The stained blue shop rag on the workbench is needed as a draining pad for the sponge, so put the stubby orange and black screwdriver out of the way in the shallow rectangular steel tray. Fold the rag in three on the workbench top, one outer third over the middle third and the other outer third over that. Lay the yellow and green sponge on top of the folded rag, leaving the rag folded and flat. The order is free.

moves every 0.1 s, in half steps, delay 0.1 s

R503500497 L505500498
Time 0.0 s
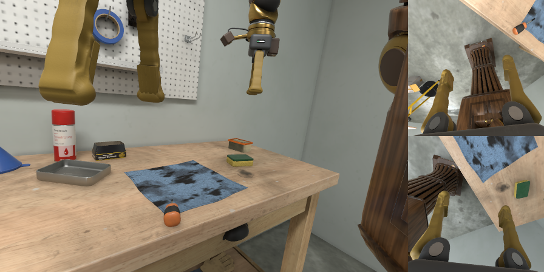C512 R529495383501600499518501598100e558403321 L479502296500600499518501598100e522414239

Re459518503
Re443530493
Re428540483
Re429542484
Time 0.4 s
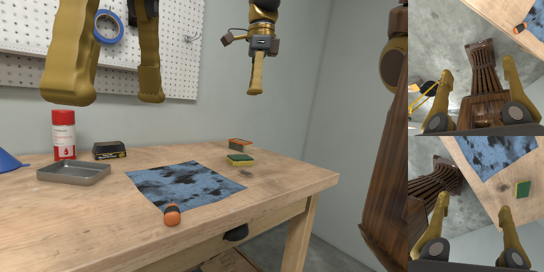C512 R529495383501600499518501598100e556404320 L479502296500600499518501598100e522414239

hold
hold
hold
hold
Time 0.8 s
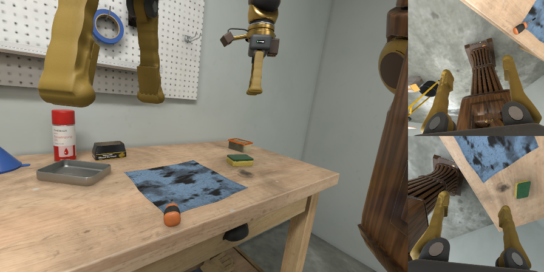C512 R529495383501600499518501598100e551407316 L479502296500600499518501598100e522414239

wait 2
R504500499
R506502500499502497500
R510508497498506493500e469516517
R512514496498510489500e466516520
